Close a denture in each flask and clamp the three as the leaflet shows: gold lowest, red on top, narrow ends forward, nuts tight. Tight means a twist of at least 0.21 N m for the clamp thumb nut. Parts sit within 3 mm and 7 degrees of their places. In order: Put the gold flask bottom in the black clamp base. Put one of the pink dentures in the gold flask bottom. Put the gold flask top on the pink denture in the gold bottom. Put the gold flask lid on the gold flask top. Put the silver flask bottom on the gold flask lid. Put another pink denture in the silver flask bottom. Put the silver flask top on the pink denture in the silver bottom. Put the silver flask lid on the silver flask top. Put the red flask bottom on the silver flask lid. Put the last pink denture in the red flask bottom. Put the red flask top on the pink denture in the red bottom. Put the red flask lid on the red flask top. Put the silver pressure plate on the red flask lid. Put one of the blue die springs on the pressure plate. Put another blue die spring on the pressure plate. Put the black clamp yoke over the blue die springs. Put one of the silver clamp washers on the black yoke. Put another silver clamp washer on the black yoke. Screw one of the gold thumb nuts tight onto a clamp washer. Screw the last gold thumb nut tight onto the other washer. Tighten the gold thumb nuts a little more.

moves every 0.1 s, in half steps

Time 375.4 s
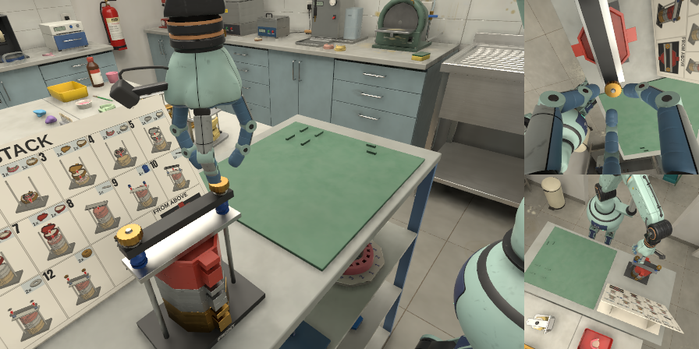C532 R481552348500600500494500600038t500473646i523513646m476514647e567477355

hold
R500500500
hold
R500502500
R498514500
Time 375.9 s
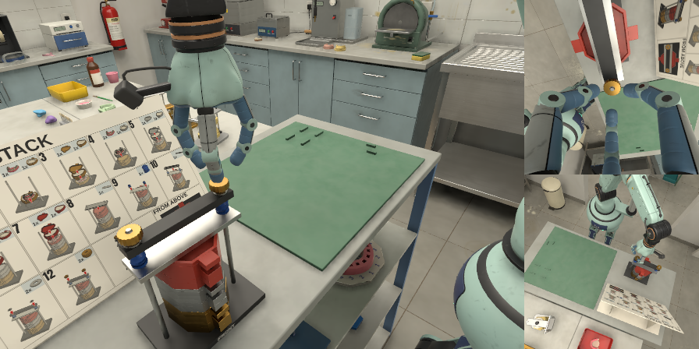C532 R481552348500600500492500600038t500473646i523513646m476514647e566477355

R496526500502500502500
R498528500
R500526500500500500500
R500520500
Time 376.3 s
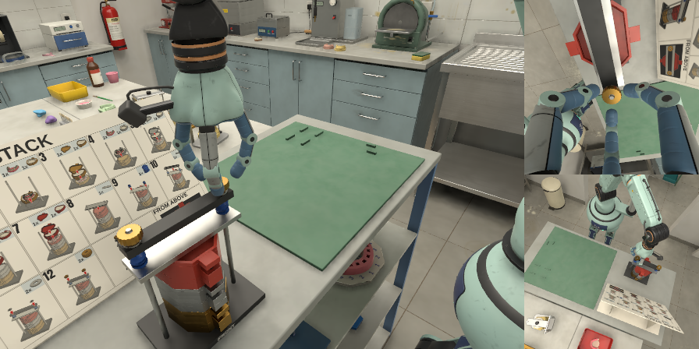C532 R481558348500600500492500600038t500473646i523513646m476514647e566478355

R500516502
hold
R500502500
hold
hold
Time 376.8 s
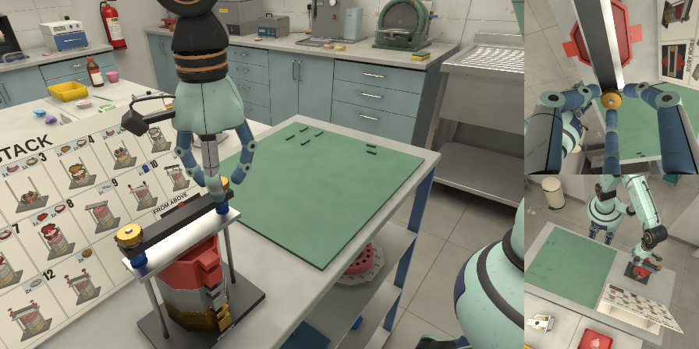C532 R481560348500600500492500600038t500473646i523513646m476514647e565478355

Rt500504501i496498501m505497500
hold
Rt500504500i496498500
Rt500506500i494497500m505497500
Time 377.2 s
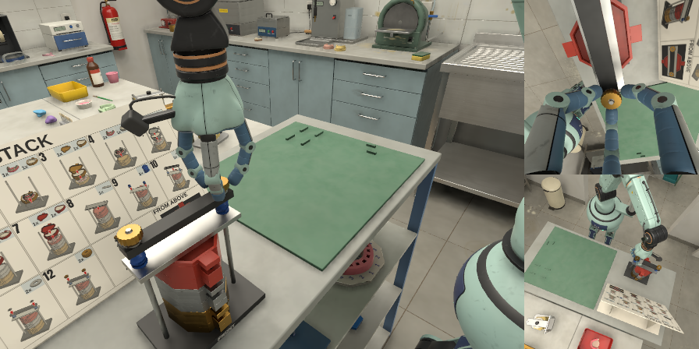C532 R481560348500600500492500600029t500477647i520511647m481511647e565478355

Rt500506500i494497500m505497500
R498498500500502500500t500501500i495497500m505497500
R500500500500506500500t500505498i494496497m506496497
R500500500500510500500t500512494i485491491m515491491
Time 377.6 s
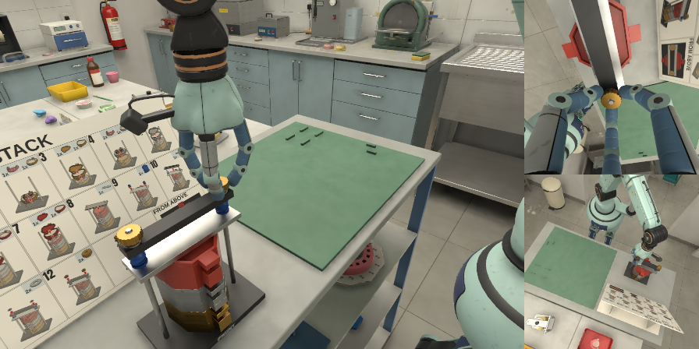C532 R481560348500600500495500600025t500479647i517510648m483510647e565478355

R500500500500512500500t500520490i477487485m523487485
R498500500500514500500t500521489i476487484m524486484
R500498500500516500500t500520490
R500498500500516500500m522484485
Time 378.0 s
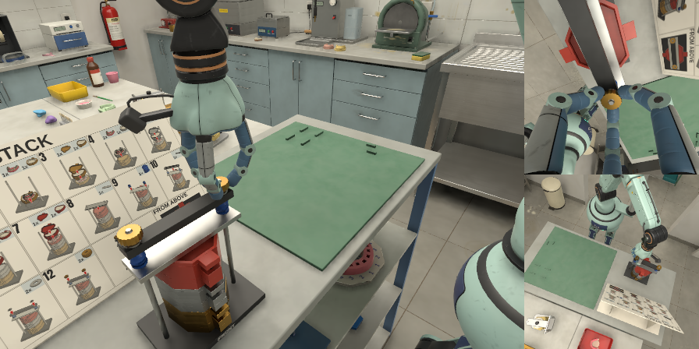C532 R481560348500600500506500600022t500480646i517508647m485511646e565478355

R498498498500514500500i475489485
R498498498500514500500m521483485
R498498498500510500500
R500498500500506500500i474491485m520481485
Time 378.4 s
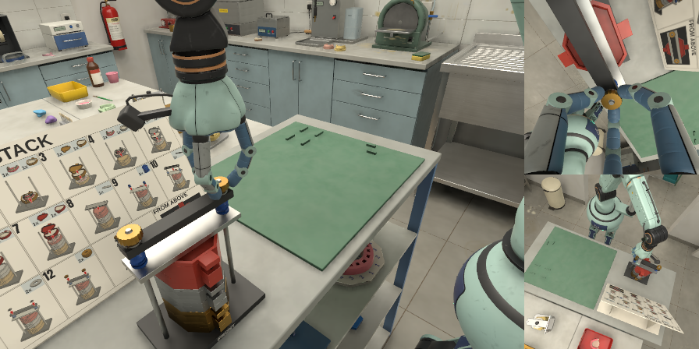C532 R481560348500600500514500599022t500481646i518507647m485512646e565478355

R500498500500504502500
R500498500500504502500
R500498500500506500500m519479485
Ri473492485
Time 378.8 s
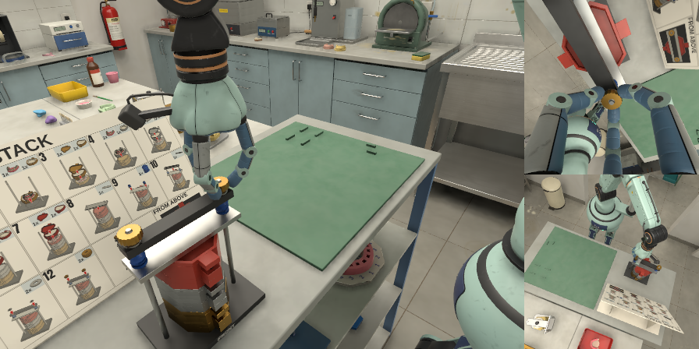C532 R481560348500600500516500599023t500481646i518507647m485512646e565478355

R500500500500500500500
Ri472493485
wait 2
Ri472494484m519479484
hold
R500500500500506500500
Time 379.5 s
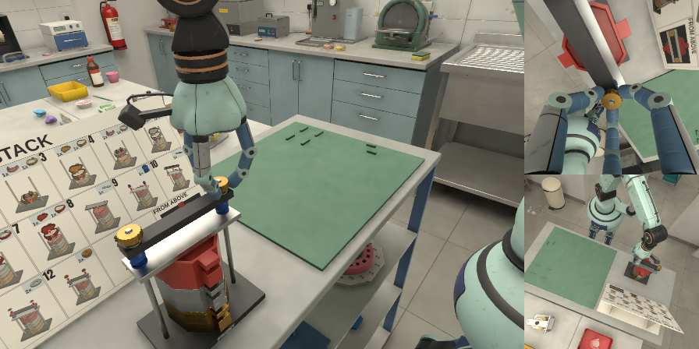C532 R481560348500600500515500599022t500481646i518507647m484510646e565478355

R500498500500512500500
R500498500500512500500i471495484m519480485
hold
hold
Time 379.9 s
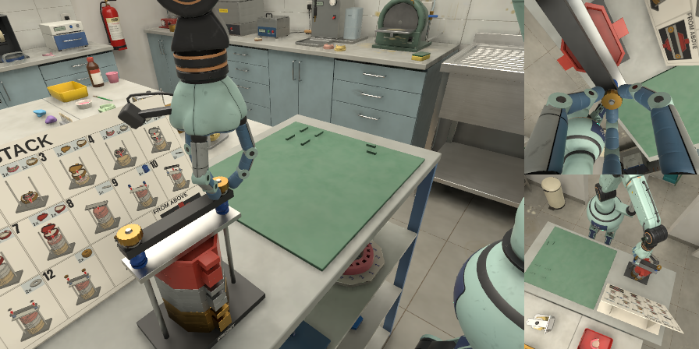C532 R481560348500600500521500598022t500481646i518507647m484510646e565478355

Rt500513494i478495489m515487490
R500496500t500504499i493499498m504495498
Rt500499500i501501500m499500500
R500494500t500497500i502502500m497501500
R500486500t500495499i504504499m495502499
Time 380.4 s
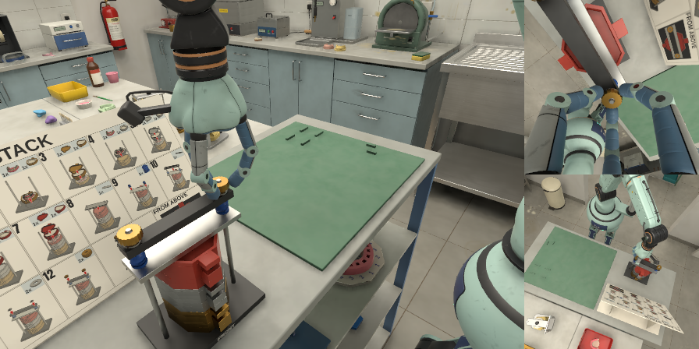C532 R481560348500600500521500598027t500479647i520508647m482511647e565478355

R500478500500498500500t500493499i505505499m494503499
R500472500500484500500t500495500i504504500m495502500
R495468495500470500500i502503500
R486474482500466498500i500501500
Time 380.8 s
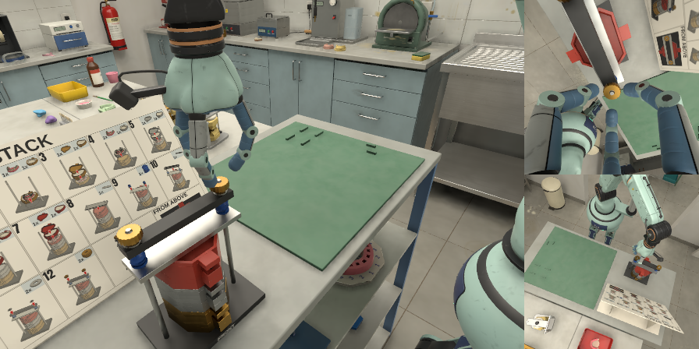C532 R480553347499600500510500600039t500472646i524513647m477514646e566478355

R473484470500464498500i499501500
R459492457500464500500t500501500
R448498447500464500500
R441502440500464500500
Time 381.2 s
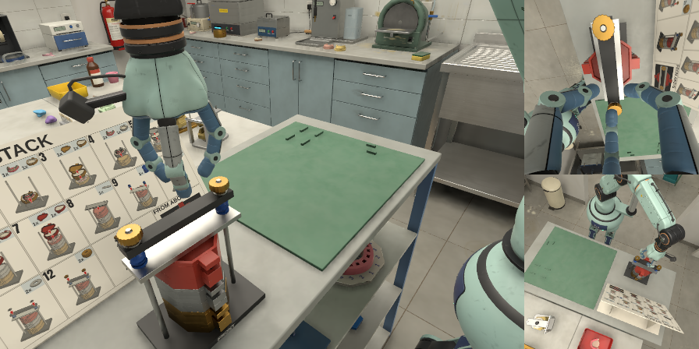C532 R470551337500600500479500598038t500473646i523514646m476514646e558483351

R439504438500464500500
R445508441498464500500
R454510450498464502500
R466508464500462502500
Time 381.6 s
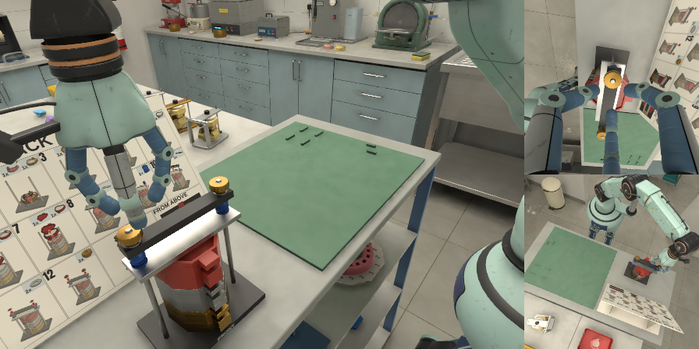C532 R459552325500600500453500588038t500473646i523514646m476514646e545494344

R479504477500466502500
R491502489500480500500
R498502498500492500500
hold
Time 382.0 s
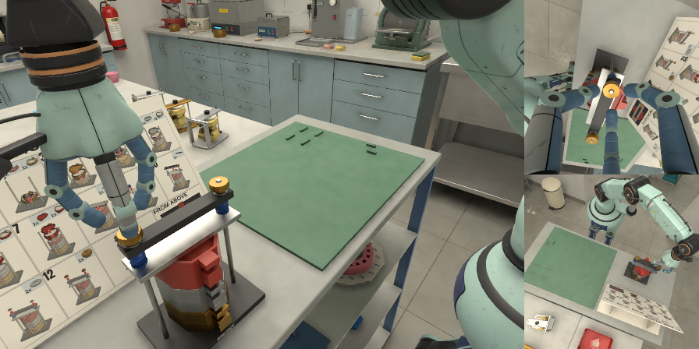C532 R457553323500600500441500581038t500473646i523514646m476514646e542497341

hold
R502510502
R504520502
R502524502
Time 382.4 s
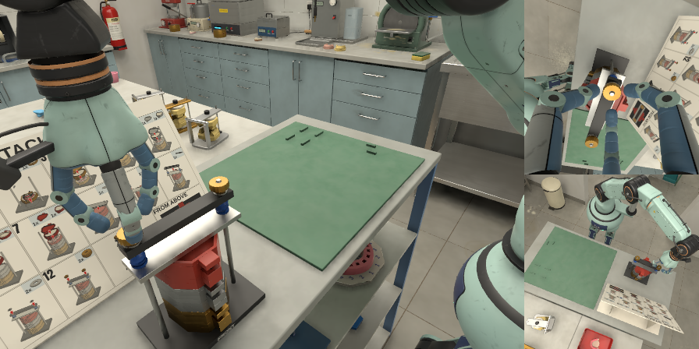C532 R458556323500600500441500581038t500473646i523514646m476514646e542497342

R500524500
R500520500
R500512500
R500508500
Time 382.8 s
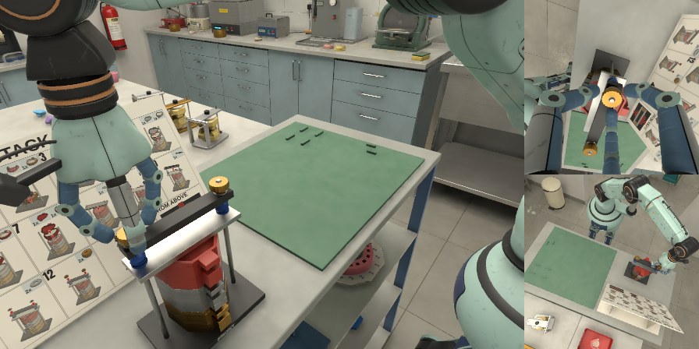C532 R458560323500600500441500581038t500473646i523514646m476514646e542496342

hold
R500500500
hold
Rt500504500i496498500m504498500
hold
R498500498t500504500i496498500m504498500
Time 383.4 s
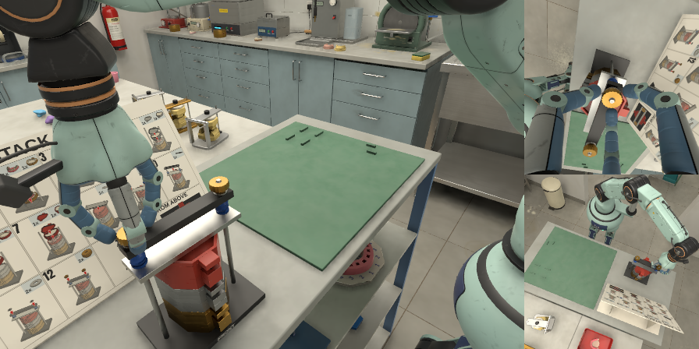C532 R458560323500600500442500581033t500476646i521512647m479512646e542496342

R498500498500502500500t500504500i496497500m504498500
Rt500504500i496497500m504498500
Rt500504500i496497500m504498500
Rt500501500i499499500m500499500
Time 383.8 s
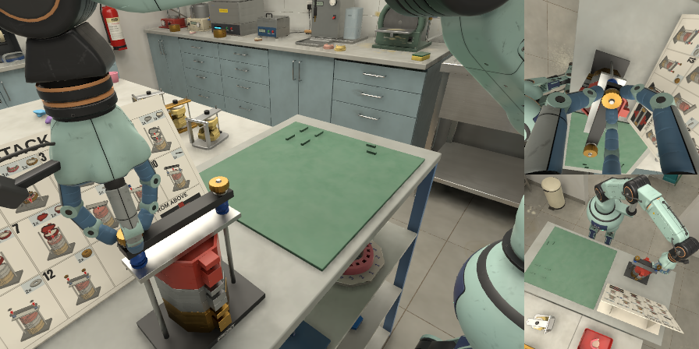C532 R457560323500600500442500582026t500479647i518511647m482511647e542497342

R500500500500506500500t500507497i490494495m509495496
R500500500500510500500t500514493i481489489m518490490
R500500500500512500500t500520490i475486484m524486485
R500500500500514500500
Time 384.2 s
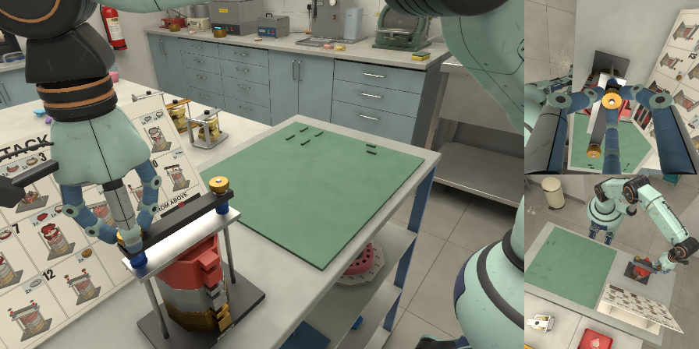C532 R457560323500600500446500584023t500481646i518510646m484510646e542497342

R500498500500516500500t500513494i482491490m515490491
R500498500500516500500t500514493i480490489m516489490
R498500500500516500500t500516492i478489487m518487488
R498500500500514500500t500518491i475488485m520485487
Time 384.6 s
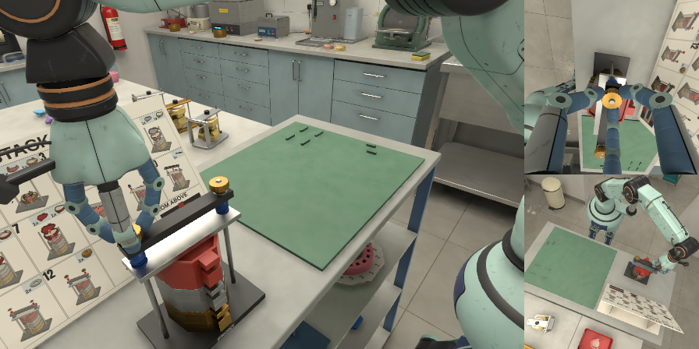C532 R458560323500600500456500590023t500481646i518509646m485511646e542497342

R500500502500514500500i475489485
R500500502500512500500m519484486
R500500500500510500500m518483487
R500500500500508500500
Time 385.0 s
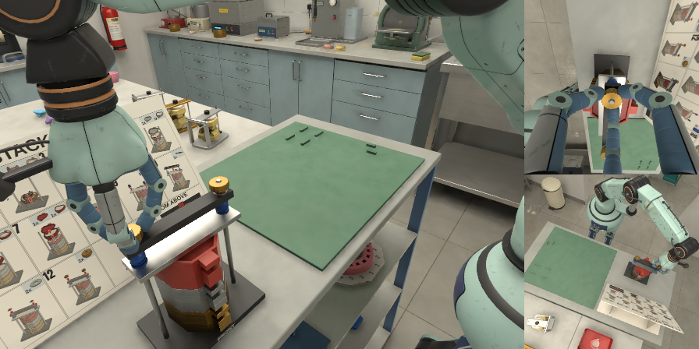C532 R457560323500600500466500594023t500481646i518507646m486512646e542497342

Ri474492486m518482487
R500498500500504500500
R500498500500506500500
R500500500500506500500i474493486m517481487
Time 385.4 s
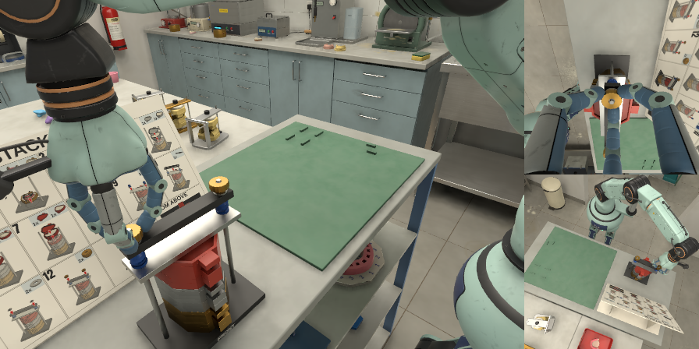C532 R457560323500600500468500595023t500481646i518507646m486512646e542497342

R500500500500506500500
hold
R500498500500504500500i473494486m516480487
R500498500500506500500
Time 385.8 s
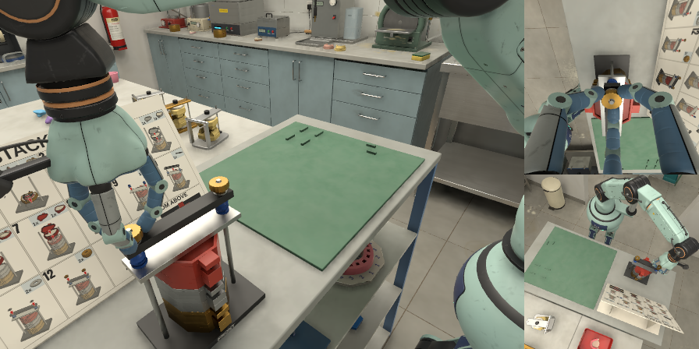C532 R457560323500600500472500596022t500481646i518507646m485512646e542497342

R500500500500506500500i473495486m516479487
R500500500500506500500
R500498500500506500500t501518490m516478486
R500498500500506500500
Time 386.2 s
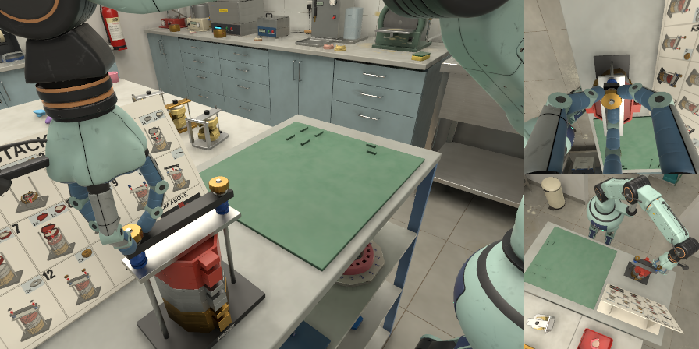C532 R457560323500600500475500597022t500481646i518507646m485512646e542497342

R502498500500506502500
R502498500500506502500t501518491i473497486m516477486
R502498500500506500500
R500498500500506500500t501518491m515476486
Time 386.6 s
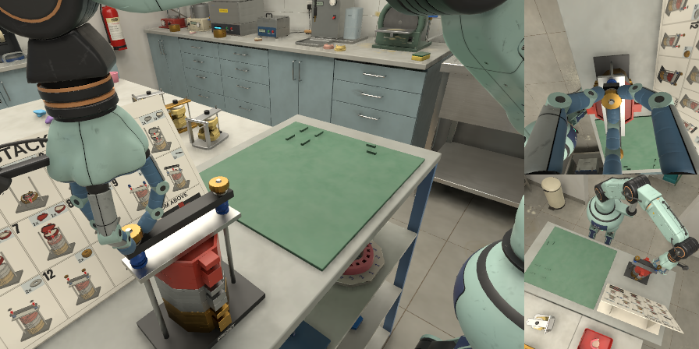C532 R457560323500600500478500598022t500481646i517508646m485512646e542497342

R500498500500506500500
R502498500500506500500
R502498500500506500500
R502498500500506500500
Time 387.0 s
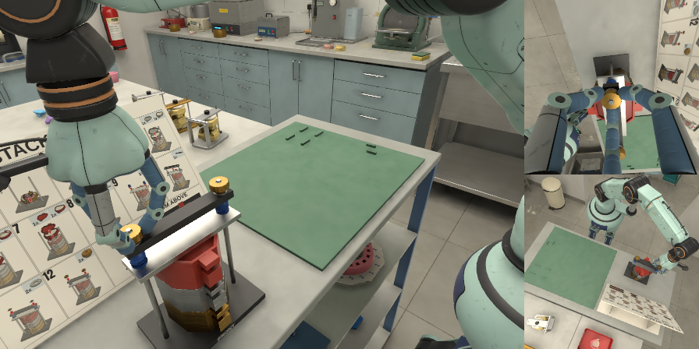C532 R457560323500600500481500598022t500480646i516509646m484511646e542497342

R502498500500506500500
R502500500500506500500t501519490m515476485
R502500500500506500500
R502498500500506500500
